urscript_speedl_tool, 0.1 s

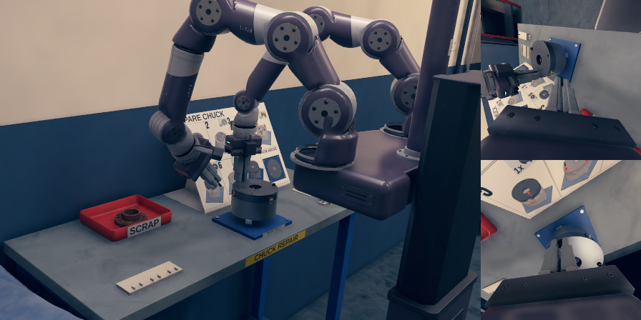R 37 493 1386, 0 100 0, 87 0 49, 9. L -36 444 1217, 47 71 53, -47 71 -53, 4. Base. Camera 616, 2 30 95, 100 -7 0

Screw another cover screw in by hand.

speedl(in_tool([0.000, 0.000, 0.000, 0.00, 0.00, 2.11]), a=5) # right
rq_move(254) # right
speedl(in_tool([0.000, 0.000, 0.000, 0.00, 0.00, 0.00]), a=5) # left
rq_move(254) # left
set_base([0.000, 0.000, 0.00])
